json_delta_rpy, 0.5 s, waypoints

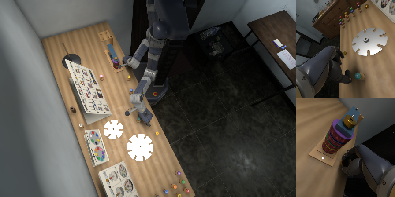R 269 138 15, 0 0 -100, 35 -94 0, 16, tips 14 30 125, 24 61 126, 6 61 125, -10 40 59, -21 40 54. L 153 651 111, 0 0 -100, 64 -77 0, 28, tips 16 -17 107, 16 -77 108, 6 -43 74, -10 -40 66, -21 -39 59. Base. Camera 304 948 1393, -14 -34 -93, -99 6 13

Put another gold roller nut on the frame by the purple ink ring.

{"right": {"position": {"x": 6.6, "y": -14.3, "z": 64.1}, "rotation": {"roll": -0.2, "pitch": 0.0, "yaw": 8.1}, "grip": 0.01, "thumb": {"thumb_x": 2.2, "thumb_y": 10.9, "thumb_z": -3.0}, "index": {"index_x": -1.0, "index_y": -7.0, "index_z": -2.0}, "middle": {"middle_x": 0.0, "middle_y": -2.0, "middle_z": -1.0}, "ring": {"ring_x": -1.0, "ring_y": 1.9, "ring_z": -2.7}, "little": {"little_x": -0.1, "little_y": 1.2, "little_z": -2.3}}, "left": {"position": {"x": 0.1, "y": 0.0, "z": 0.0}, "thumb": {"thumb_x": 0.0, "thumb_y": -0.1, "thumb_z": 0.0}, "index": {"index_x": -0.1, "index_y": 0.0, "index_z": -0.9}, "middle": {"middle_x": 0.0, "middle_y": 0.0, "middle_z": 0.1}, "ring": {"ring_x": 0.0, "ring_y": 0.0, "ring_z": -0.1}, "little": {"little_x": 0.1, "little_y": 0.7, "little_z": 0.5}}, "base": {"forward": 0.0, "left": -0.1, "turn_left": 0.0}}
